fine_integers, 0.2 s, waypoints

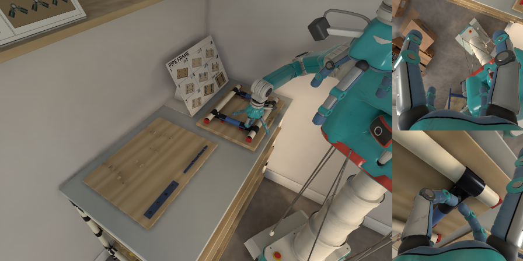R 168 -480 859, 4 -6 -100, 92 38 1, 6, tips 0 -9 111, 96 0 108, 0 10 112, -96 0 109. L 417 -18 1391, 0 0 -100, 0 -100 0, 126, tips 0 73 123, 73 0 123, 0 -73 123, -73 0 123. Base. Camera 770 129 1616, -33 -64 -70, -89 45 0
16781,-47961,85861,17075,25573,-482,551,0,-889,11129,9608,0,10840,0,1002,11202,-9579,0,10900,41712,-1755,139055,-31403,5,55,12610,0,7271,12312,7280,0,12308,0,-7279,12309,-7280,0,12308,0,0,0

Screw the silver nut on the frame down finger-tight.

16749,-47982,85766,2546,30893,-936,618,0,-980,11138,9615,0,10833,0,930,11160,-9612,0,10885,41720,-1764,139039,-31422,8,1,12610,0,7273,12311,7281,0,12307,0,-7280,12308,-7280,0,12308,-14,-4,4
